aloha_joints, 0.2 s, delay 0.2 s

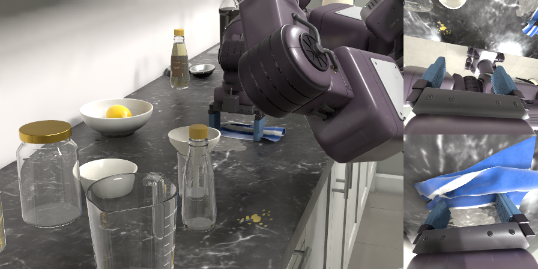R joints 128 50 -82 115 -84 84 8, 602 -2 14, 1 -1 -100, -100 9 -1, 94. L joints 133 97 -42 129 138 -115 79, 456 266 287, 0 0 -100, 0 -100 0, 94. Torso joints 87. Camera 195 1401 488, 31 -90 -31, -94 -33 -1
[2.313, 1.685, -0.732, 2.250, 2.411, -2.012, 1.371, 1.00, 2.227, 0.881, -1.433, 2.013, -1.468, 1.466, 0.132, 1.00, 0.087]

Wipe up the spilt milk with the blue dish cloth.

[2.317, 1.683, -0.731, 2.250, 2.413, -2.014, 1.375, 1.00, 2.196, 0.956, -1.423, 2.043, -1.474, 1.469, 0.084, 1.00, 0.087]
